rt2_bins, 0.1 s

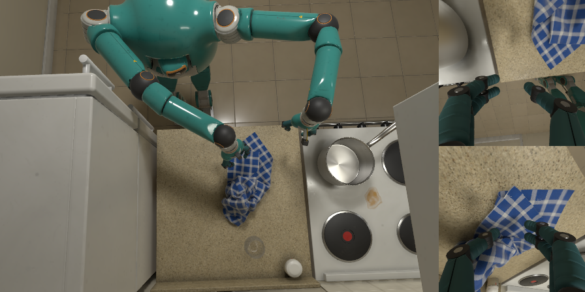R 528 251 76, 17 22 -96, -65 76 6, 40, tips 0 -29 145, 12 28 147, -12 28 147. L 438 469 149, 0 -1 -100, -19 -98 1, 40, tips 0 29 145, 12 -28 146, -12 -28 146. Camera 684 184 1152, -19 0 -98, 4 100 -1

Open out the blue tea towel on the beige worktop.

0 127 128 119 128 128 128 173 128 128 128 128 128 128 128 128 128 128 128 128 128 128 128 173 128 128 128 128 128 128 128 128 128
